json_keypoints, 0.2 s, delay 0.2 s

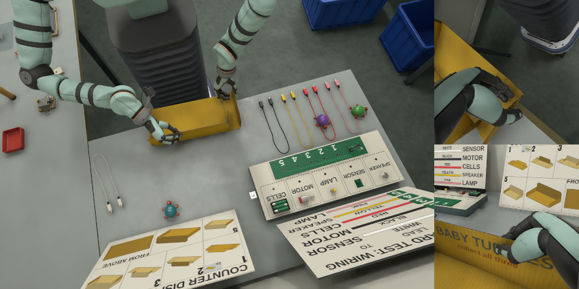R 473 -15 78, 8 71 -70, 100 -8 4, 0, tips 15 35 103, 18 43 106, 3 42 105. L 347 208 27, 30 46 -84, 6 86 50, 22, tips 13 -22 104, 18 -56 105, 4 -58 105. Base. Camera 816 71 853, -33 4 -94, 27 96 -6
{"right": {"points": [462.4, -100.1, 161.4, 462.6, -14.0, 77.2, 482.5, -15.6, 78.1], "thumb": [15.2, 35.4, 103.3], "index": [17.9, 43.0, 105.7], "middle": [3.2, 42.3, 104.6]}, "left": {"points": [311.5, 153.1, 127.1, 348.7, 226.6, 37.4, 346.2, 190.3, 16.4], "thumb": [13.4, -22.2, 104.5], "index": [17.8, -55.6, 105.1], "middle": [3.6, -57.9, 105.2]}, "base": [0.0, 0.0, 0.000]}

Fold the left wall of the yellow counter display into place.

{"right": {"points": [462.1, -99.8, 152.5, 461.5, -14.4, 67.5, 481.5, -16.0, 68.2], "thumb": [19.0, 71.1, 78.4], "index": [14.7, 14.6, 87.8], "middle": [4.6, 29.3, 97.0]}, "left": {"points": [308.6, 106.3, 110.0, 346.7, 198.4, 39.7, 344.2, 166.5, 10.1], "thumb": [12.4, -22.6, 104.5], "index": [17.8, -58.5, 104.9], "middle": [3.6, -57.2, 105.2]}, "base": [0.0, -0.1, 0.000]}
